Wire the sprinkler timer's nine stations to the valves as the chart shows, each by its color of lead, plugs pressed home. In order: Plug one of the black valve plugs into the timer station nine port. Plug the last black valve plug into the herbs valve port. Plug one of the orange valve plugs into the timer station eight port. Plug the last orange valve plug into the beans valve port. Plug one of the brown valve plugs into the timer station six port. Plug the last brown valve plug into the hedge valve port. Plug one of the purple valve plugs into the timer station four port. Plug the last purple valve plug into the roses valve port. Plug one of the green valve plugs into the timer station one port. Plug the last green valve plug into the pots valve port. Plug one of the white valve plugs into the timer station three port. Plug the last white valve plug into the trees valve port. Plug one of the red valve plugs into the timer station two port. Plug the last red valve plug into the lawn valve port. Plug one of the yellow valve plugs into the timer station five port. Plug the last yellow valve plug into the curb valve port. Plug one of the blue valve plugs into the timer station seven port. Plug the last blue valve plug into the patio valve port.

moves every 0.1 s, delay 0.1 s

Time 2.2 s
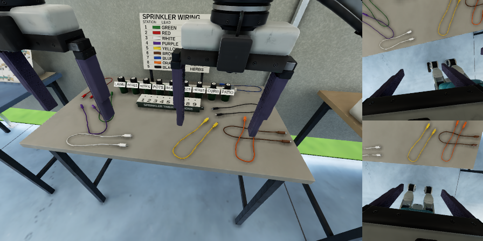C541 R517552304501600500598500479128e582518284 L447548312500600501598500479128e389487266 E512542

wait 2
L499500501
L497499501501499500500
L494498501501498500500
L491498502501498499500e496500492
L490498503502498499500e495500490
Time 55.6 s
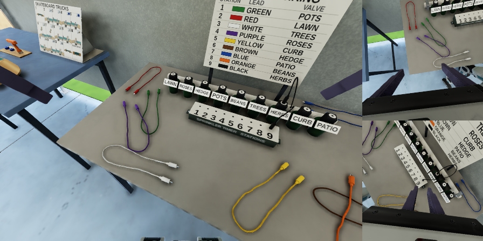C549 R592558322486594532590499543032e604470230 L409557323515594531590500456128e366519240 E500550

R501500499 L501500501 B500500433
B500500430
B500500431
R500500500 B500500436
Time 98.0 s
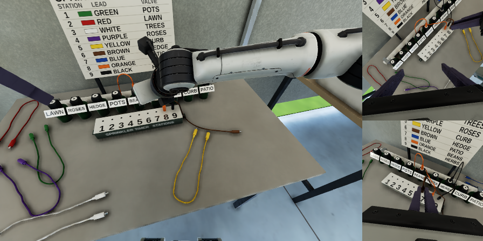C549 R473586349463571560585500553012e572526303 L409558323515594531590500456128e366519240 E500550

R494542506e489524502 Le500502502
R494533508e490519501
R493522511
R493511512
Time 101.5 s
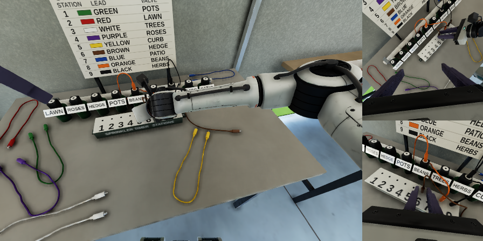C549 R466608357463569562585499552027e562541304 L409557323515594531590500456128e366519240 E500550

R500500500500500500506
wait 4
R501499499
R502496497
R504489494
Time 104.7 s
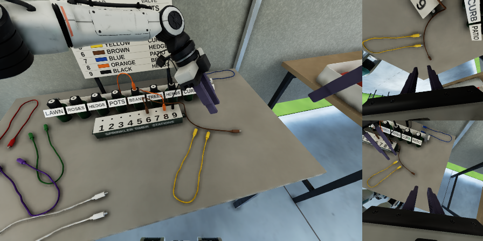C549 R588560322484593533590500544033e637527243 L531588337556582485526500596032e434521303 E500550

R507499499499501499486 L529542506500483490500e506523503
L522537506500488493500e511523503
L515532505501493496500
L508524504
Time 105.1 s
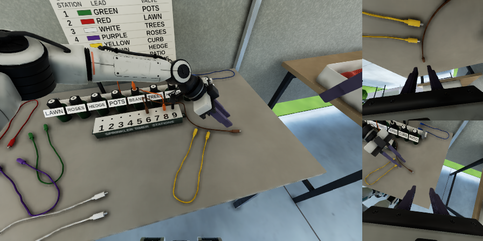C549 R592559321485594532590500543046e637527241 L545604338568573498502501600032e437532305 E500550

L505515502
L502509502
hold
hold
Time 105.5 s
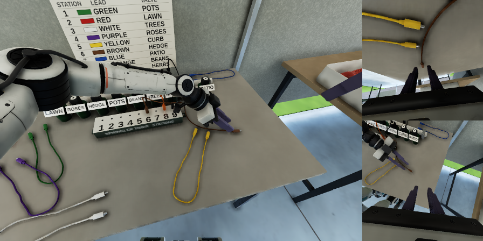C549 R592559321485594532590500543032e637527242 L548613339570571501498500600032e440537305 E500550

hold
hold
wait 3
L506506500500500500496
L512512500500500500494
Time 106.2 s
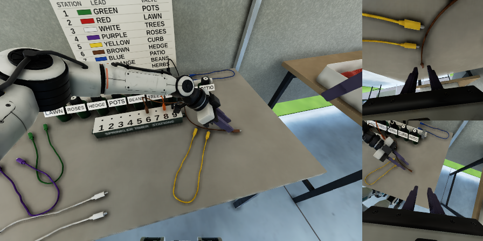C549 R592559321485594532590500543032e637527242 L548613339570571502498500600032e440537305 E500550

L515515500
L515514500500499499504
L512511500
L508508500
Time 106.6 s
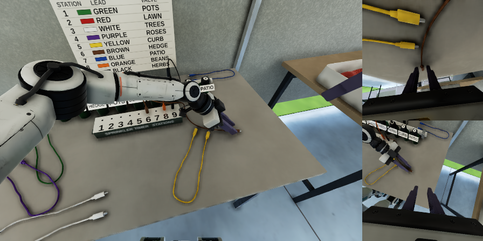C549 R592559321485594531590500543032e637527242 L553618339570571501498500600026e446543304 E500550

L504504501
hold
L501502500500500500474
hold
hold
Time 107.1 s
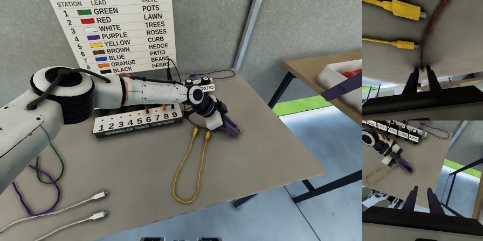C549 R592559321485594532590500543032e637527242 L556621339571571502497500600026e449544304 E500550

hold
hold
hold
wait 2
L500498500500500501500
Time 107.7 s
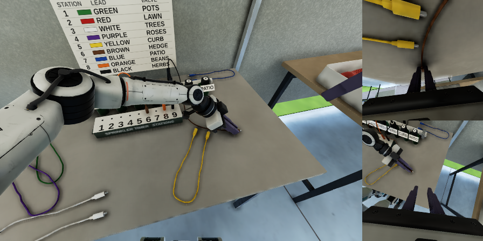C549 R592559321485594532590500543032e637527242 L557621339571571502497500600011e449545304 E500550

L498493500500501502500
L491482501500504504500
L482472503500508506500
L473462505501512511500e499468501
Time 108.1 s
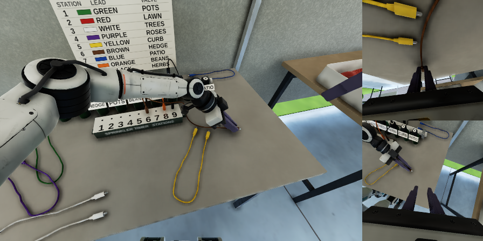C549 R592559321485594532590500543032e637527242 L554615340568574500501500600011e448541304 E500550

L468455505502516515500e506460499
L467450504503518517500
L467449503503519517500
L465449504505519517500
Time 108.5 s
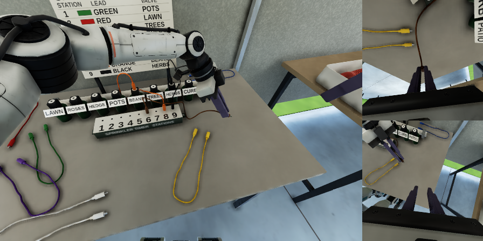C549 R592559321485594531590500543032e637527241 L540596342548587489525499597011e449526304 E500550

L462452504506520517500
L454463504508520517500e508470492
L446475504509520517500e493471492
L437486505510520516500e476474494
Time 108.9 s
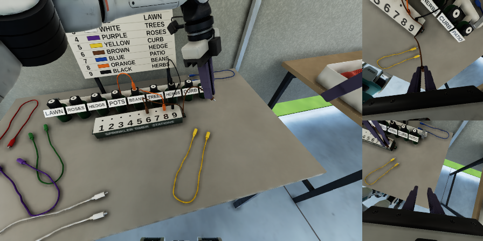C549 R592559321485594532590500543032e637527242 L521577344522597489553498585011e453513300 E500550

L433494505511520515500e464475493
L432496505512519514500e458475490
L433496506513519513500e457477487
L435497507514519512500e454479483
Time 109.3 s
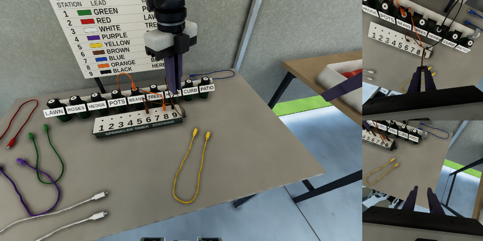C549 R592559321485594532590500543032e637527241 L492574346499600504576498566011e438501297 E500550

L436498507514519511500e452483480
L437498507514519509500e449487477
L438498507515518508500e446493473
L437497508516518507500e441503469
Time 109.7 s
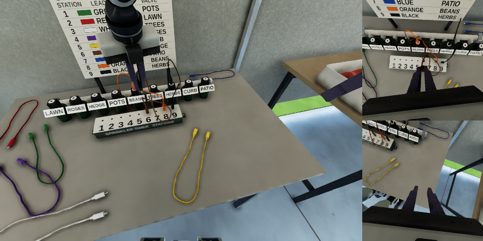C549 R592559321485594532590500543032e637527241 L463573350489595528592499540011e416493288 E500550

L437496508516518505500e434518465
L438496508516517504500e431534461
L439498508516517503500e436542454
L441501509516517502500e444551449
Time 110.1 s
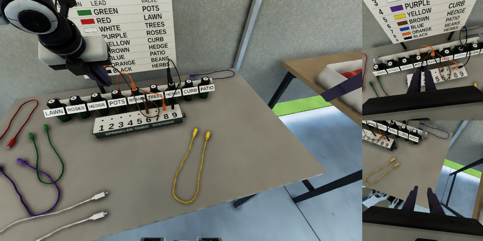C549 R592559321485594532590500543032e637527241 L436572353494584554599498513011e387501272 E500550

L445503509515515501500e455552447
L454513510512512501500
L466523511509509500500
L481531512506505500500
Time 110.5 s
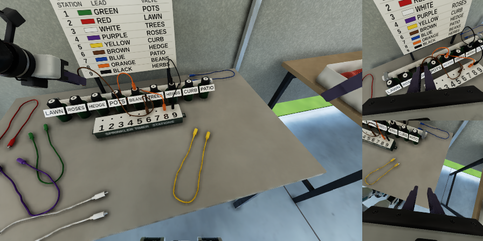C549 R592559321485594532590500543032e637527242 L416574357506573568600499492011e368521251 E500550

L493535512503502500500
L500529512
L502520513
L502511514
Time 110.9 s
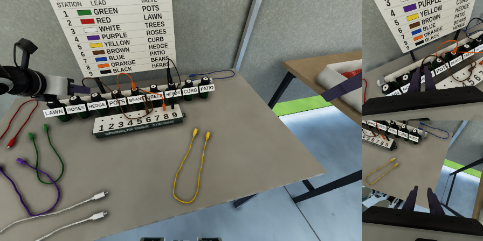C549 R592559321485594532590500543032e637527241 L411589363510569572599499487011e367526251 E500550

L501504514
L501500511
L501499506
L500499503
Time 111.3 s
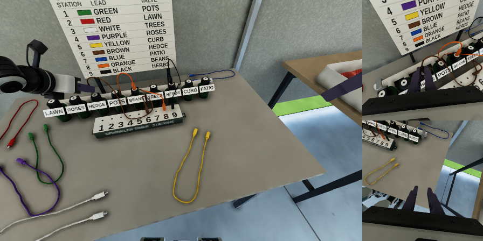C549 R592559321485594532590500543032e637527241 L412591368510569572599499487011e369525257 E500550

hold
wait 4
L500500499
hold
hold
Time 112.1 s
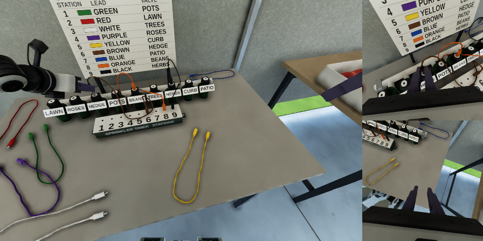C549 R592559321485594532590500543032e637527242 L412591369510569572599499487011e370525258 E500550

hold
L500502498
L501504496
L500507497
L499509498
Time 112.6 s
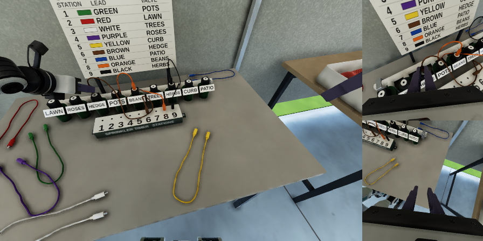C549 R592559321485594532590500543032e637527242 L412591368509569572599499488011e369526257 E500550

L499510499
L500511499
L500513499
L500514498
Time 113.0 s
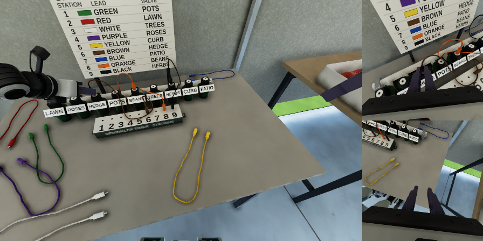C549 R592559321485594532590500543032e637527242 L412593368510568573599499487011e369527257 E500550

L500514498
L500510498
L500507498
L500505498
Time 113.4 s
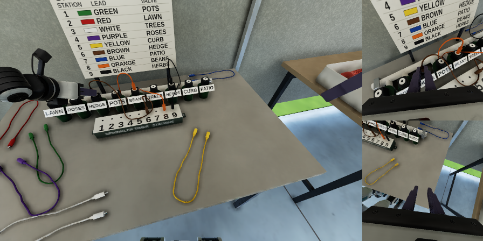C549 R592559321485594532590500543032e637527242 L412595368509567574599500488011e369528257 E500550

L500502498
L500499498
hold
hold
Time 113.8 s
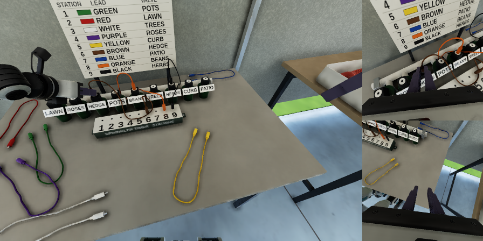C549 R592559321485594531590500543032e637527241 L412595368510568572599499487012e369527257 E500550

L501499499500500500514
L501499499500500500512
hold
hold
hold
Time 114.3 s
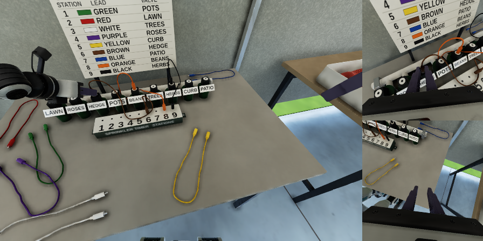C549 R592559321485594532590500543032e637527241 L412594368509569572599499488025e369527257 E500550

hold
L500500499
L499497497
L499493495
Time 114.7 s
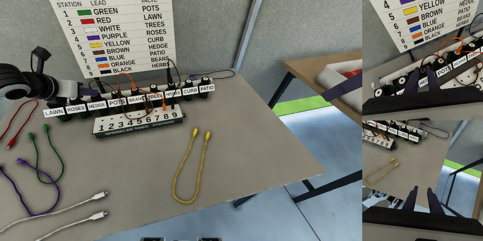C549 R592559321485594532590500543032e637527242 L412594367509569572599499488023e369527257 E500550

L498488491498502501500
L497483486496504501500
L497477481492509502500
L496473477488514503505
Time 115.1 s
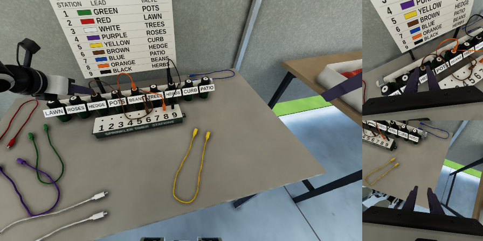C549 R592559321485594531590500543032e637527242 L411588362512572568599500483023e368526253 E500550

L494472475485518505500
L492475472482521507507
L489483470481523508500
L484491468482524510500
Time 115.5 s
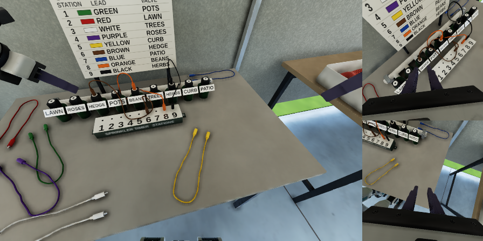C549 R592559321485594532590500543032e637527242 L408578352520585549592501460030e367523250 E500550

L478499467483524512500
L475504466484523513500e506488510
L474505466485523515500
L474504466486523517505
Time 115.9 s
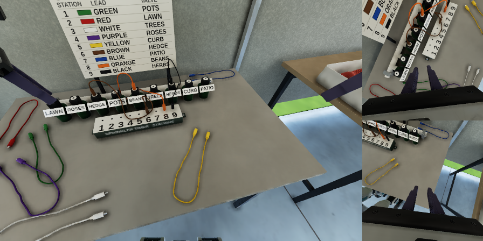C549 R592559321485594532590500543032e637527241 L398576336516598516568501427030e369519253 E500550

L473506466488523518500
L473507467489523518500
L472507467491523519500
L473506469493523520497
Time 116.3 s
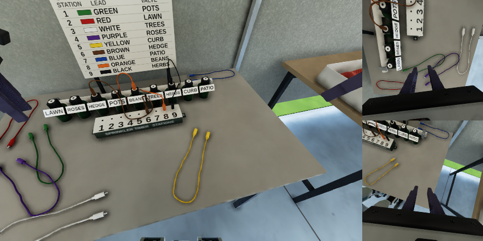C549 R592559321485594532590500543032e637527242 L387579322491600497538501407035e369518253 E500550

L476508471495522520500
L479513473496522520500
L483520478498523520500
L487527483500523520500
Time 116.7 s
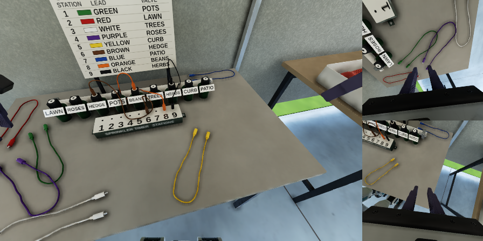C549 R592559321485594531590500543032e637527242 L377583309461592500503501400033e366523245 E500550

L489533488502522520500
L491536492503520518500
L491535496503517514500
L490534498503513511500
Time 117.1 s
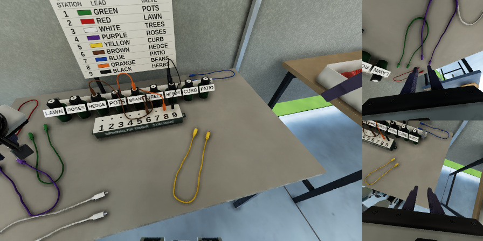C549 R592559321485594531590500543032e637527242 L373598304439577519471500404033e364532238 E500550

L490531499502508506500
L491527501501503502500e500506498
L493519502501501501500e501503502
L496512502e501501503
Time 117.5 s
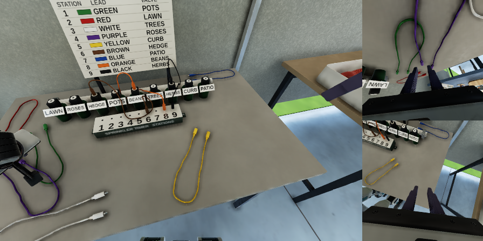C549 R592559321485594532590500543032e637527242 L369610304435571527461500408033e363536235 E500550

Le501500501
L500502500
hold
hold
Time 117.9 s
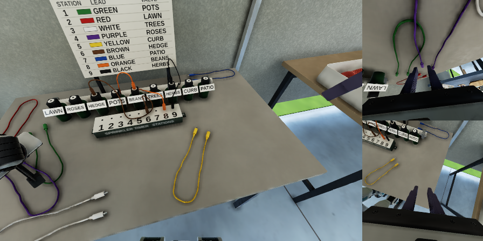C549 R592558321485594532590500543032e637527242 L368613305435571528461500408033e363536236 E500550

L495505503499499497496
L490511506498499494494
L487515507498500494500
L487515506498500495504
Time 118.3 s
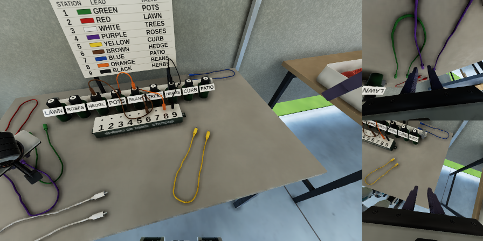C549 R592558321485594532590500543032e637527242 L365616306439575525462500408027e363536235 E500550

L490512504
L494508503
L497505501
hold
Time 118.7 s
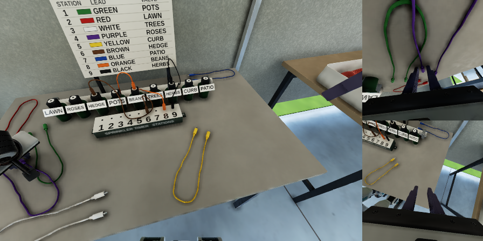C549 R592558321485594532590500543032e637527242 L362621308441577524462500408027e363537234 E500550

hold
L500501500500500500474
hold
hold
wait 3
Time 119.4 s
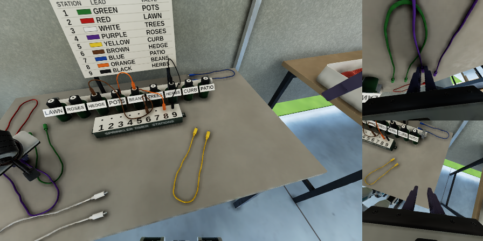C549 R592558321485594532590500543032e637527242 L362621308441577524462500408012e363536235 E500550

hold
hold
L500497500
L501491500500499499500
L504481502499495496500
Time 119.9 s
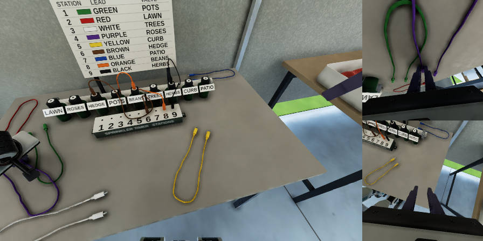C549 R592558321485594532590500543032e637527242 L362620308441577524462500408012e363537234 E500550

L509473505498490494500
Re501500500 L514466507497483490500e502492520
L518462507497478486500
L519461506497476484500
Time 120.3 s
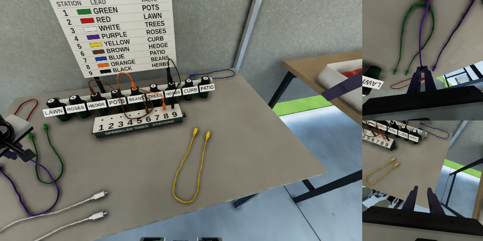C549 R592558321485594532590500543032e637527242 L364611310445582517472501404012e364535237 E500550

L517457506499475483500
L517456505501475483500
L516457505502475483500
L519463506504475483500
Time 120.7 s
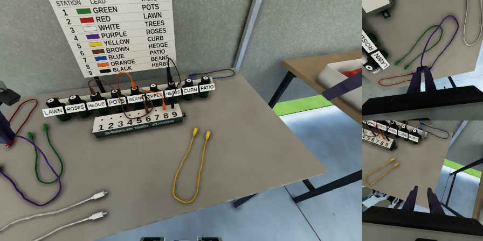C549 R592558321485594532590500543032e637527242 L373590312468595497514501401012e365529245 E500550

L524470507506475484500
L531481510507475485500
L538490513508475485500e500496499
L543496515510476486500
